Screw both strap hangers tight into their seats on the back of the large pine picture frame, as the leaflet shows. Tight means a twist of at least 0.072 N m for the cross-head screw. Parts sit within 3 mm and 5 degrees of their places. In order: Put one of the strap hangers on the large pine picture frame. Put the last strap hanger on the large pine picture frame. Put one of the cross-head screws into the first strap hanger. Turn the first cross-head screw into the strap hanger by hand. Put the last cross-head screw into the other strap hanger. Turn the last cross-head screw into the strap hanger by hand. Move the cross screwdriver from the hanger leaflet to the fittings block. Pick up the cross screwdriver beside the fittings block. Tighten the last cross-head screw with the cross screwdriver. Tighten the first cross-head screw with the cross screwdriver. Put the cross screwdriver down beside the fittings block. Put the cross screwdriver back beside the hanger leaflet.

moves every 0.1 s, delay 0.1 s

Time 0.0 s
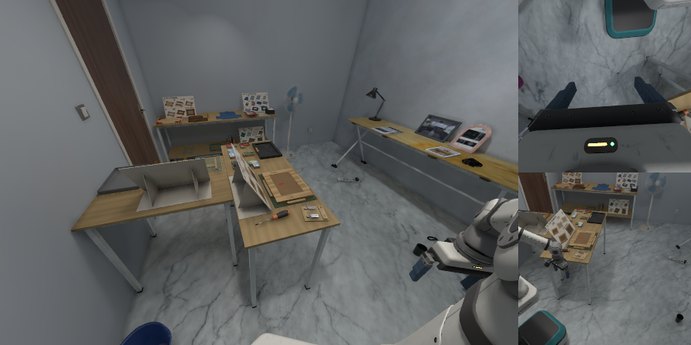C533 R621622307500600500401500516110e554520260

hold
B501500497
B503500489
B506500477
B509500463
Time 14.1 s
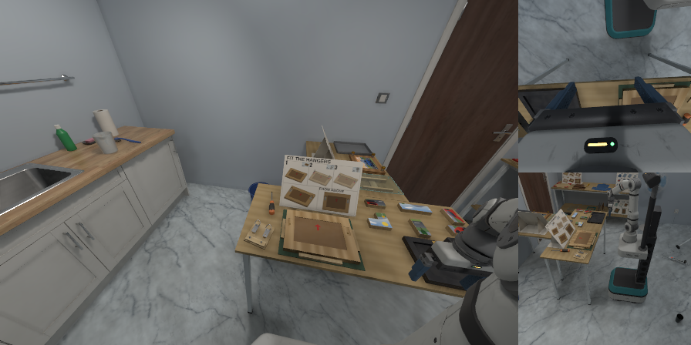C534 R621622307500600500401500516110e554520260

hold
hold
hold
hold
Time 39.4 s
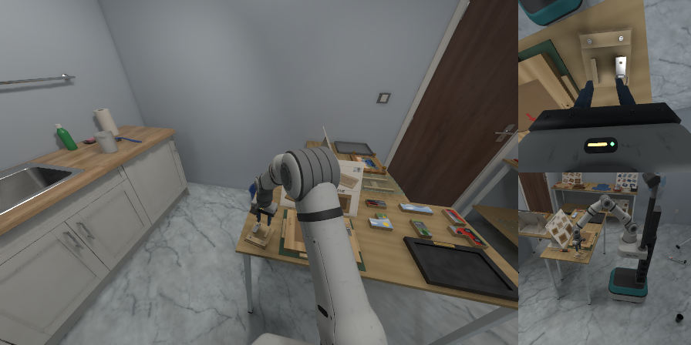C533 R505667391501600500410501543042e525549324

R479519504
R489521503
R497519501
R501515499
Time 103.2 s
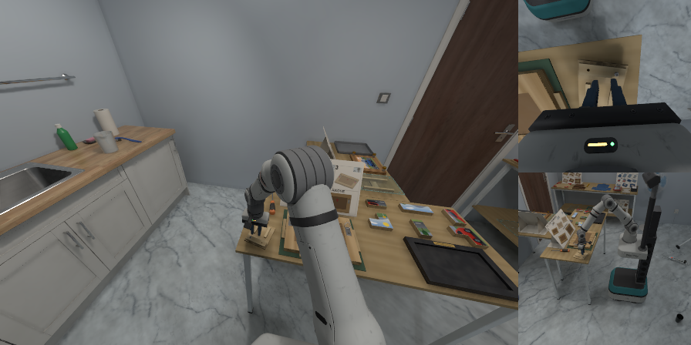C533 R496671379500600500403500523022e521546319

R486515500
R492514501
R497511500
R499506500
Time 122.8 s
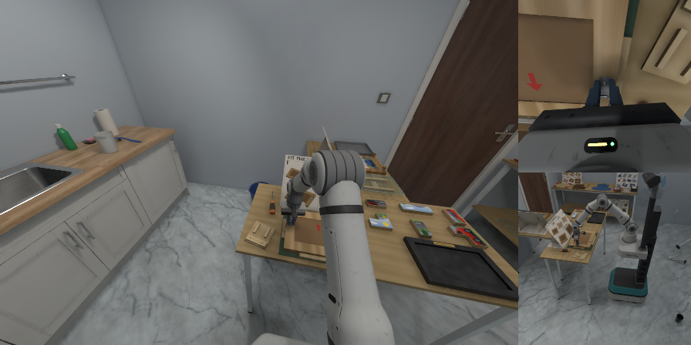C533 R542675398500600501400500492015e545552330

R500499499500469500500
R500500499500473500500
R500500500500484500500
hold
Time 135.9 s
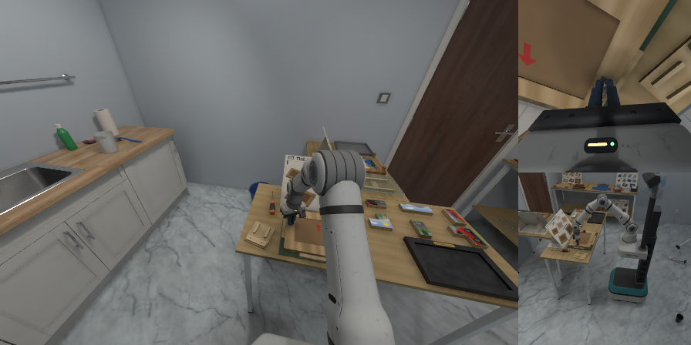C533 R542675398500600501403500477008e545552330

R500500500500532500500
R500500500500527500500
R500500500500515500500
R500500500500505500500
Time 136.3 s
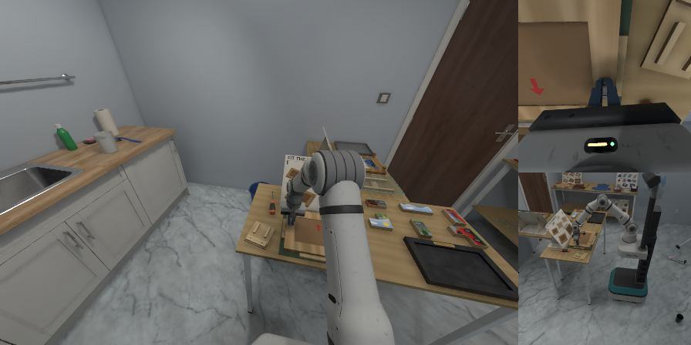C533 R542675398500600501402500518008e544552330

hold
hold
R500500500500500500507
hold
hold
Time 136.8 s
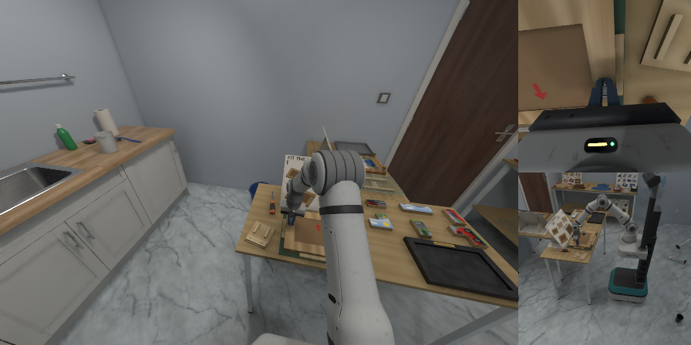C533 R542675398500600501402500520008e544552330

hold
hold
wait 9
R500496500500500500505
R500491501500500500508
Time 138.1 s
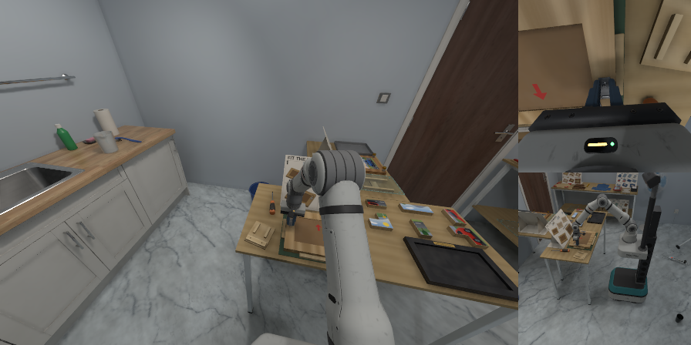C533 R542675398500600500402500520015e544552330

R499486501
R497483502500500500518
R491481505501500500500
R486483508502499500512
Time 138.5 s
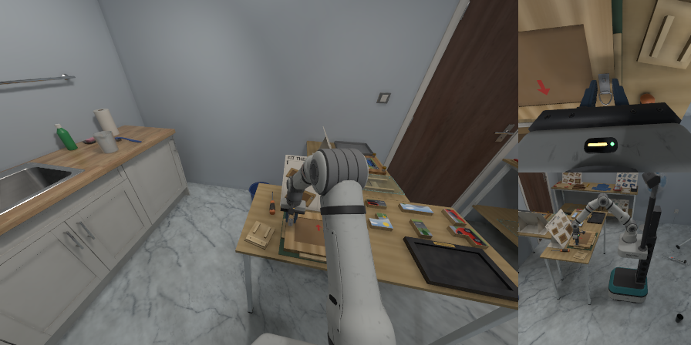C533 R541669399500600501402500520036e544550327

R484490514505498499500
R484497519509497498503
R483501522511497498500
R482500523512496499503
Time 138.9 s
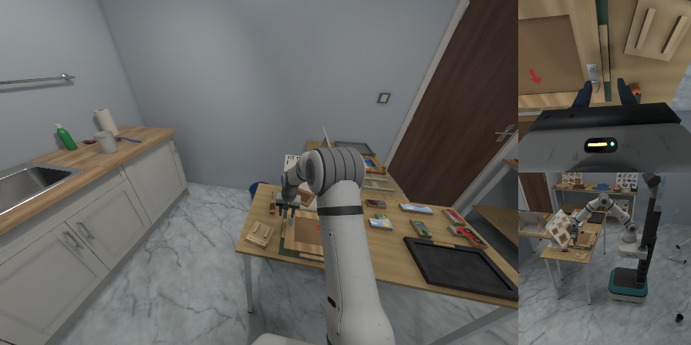C533 R533666406502599512401500517047e540549327

R483500523512496499500
R484502522512497499503
R484503521512497498500
R484502520511497498500
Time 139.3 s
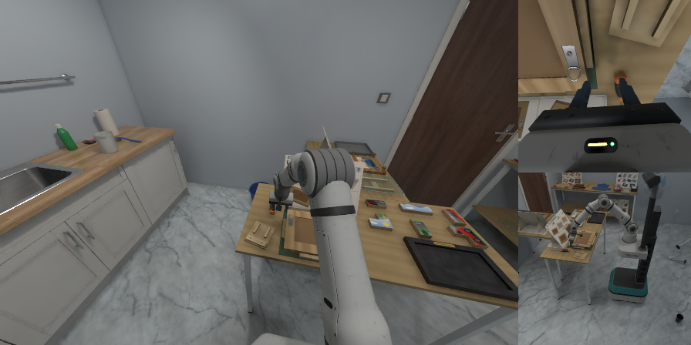C533 R526666415503596529401499512053e536551328

R485501518510497499500
R488500515509497499503
R491500512507498499500
R494499508504499499500
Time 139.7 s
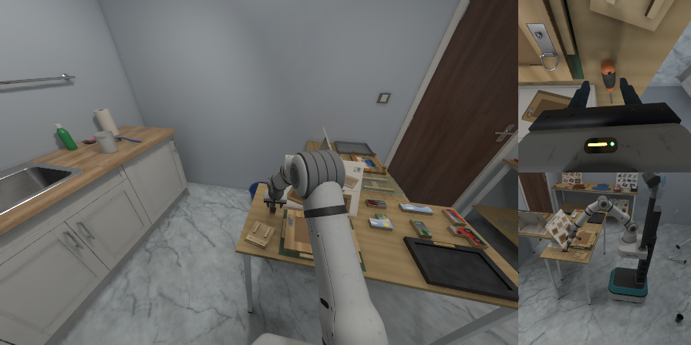C533 R521667421503592540400500508056e533553329

R497500505502499500500
hold
hold
hold
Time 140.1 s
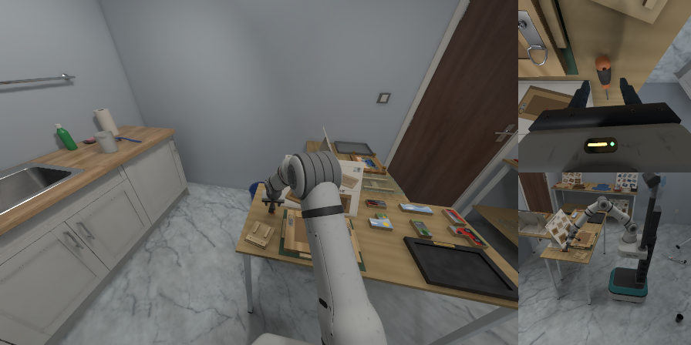C533 R520667423503591542400500507056e532553329

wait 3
R500503501
R501506502500500500503
R501510505
R501513506500500500495
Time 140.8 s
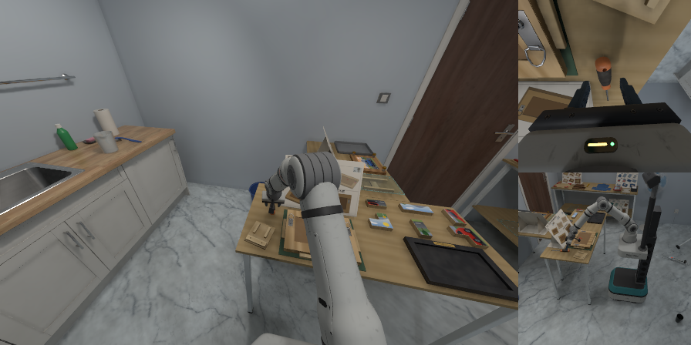C533 R520669424503591542400500507059e532555331

R501517506
R502519506
R502518506500500500494
R501515506501500500497
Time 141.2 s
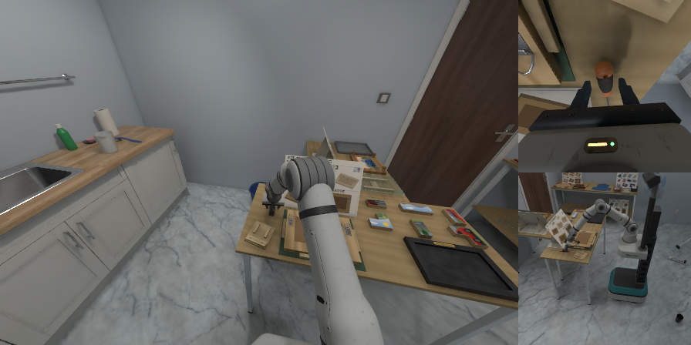C533 R521676427503591542400500507049e532560335

R500511504
R500507503
R500504501500499500500
hold
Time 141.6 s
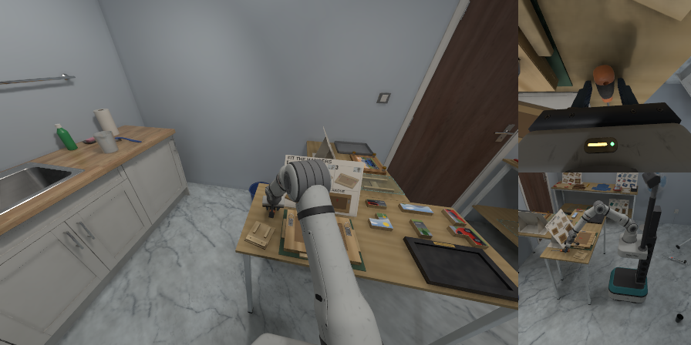C533 R521680428502591542400500506048e532563337

hold
R500499500
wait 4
R499500500500500500492
hold
hold
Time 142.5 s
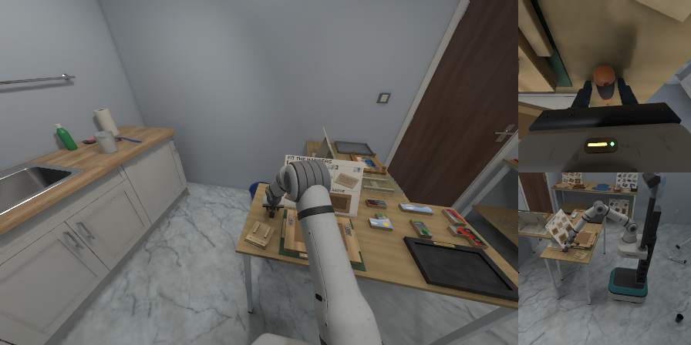C533 R521680428502591542400500506046e532563337

R500499500500500500492
hold
R500500500500500500492
hold
